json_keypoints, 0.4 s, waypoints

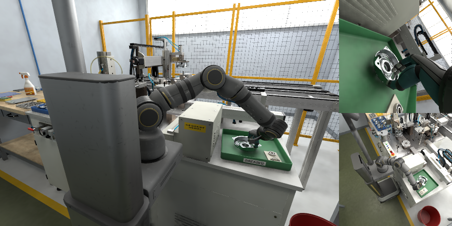R 421 -384 49, 27 -5 -96, 87 44 22, 25, tips 13 20 104, 18 58 106, 4 58 106. Base. Camera -389 -298 470, 85 40 -34, 42 -91 0
{"arm": {"points": [388.7, -378.3, 164.9, 400.8, -394.3, 44.4, 440.3, -374.6, 54.3], "thumb": [12.5, 20.5, 104.4], "index": [17.7, 58.2, 105.7], "middle": [3.8, 58.4, 105.6]}, "base": [0.0, 0.0, 0.000]}

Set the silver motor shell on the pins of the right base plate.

{"arm": {"points": [494.7, -277.5, 183.4, 493.3, -336.4, 76.5, 535.5, -320.0, 76.4], "thumb": [12.5, 20.6, 104.4], "index": [17.6, 58.1, 105.7], "middle": [3.0, 58.4, 105.6]}, "base": [0.2, -0.1, 0.000]}
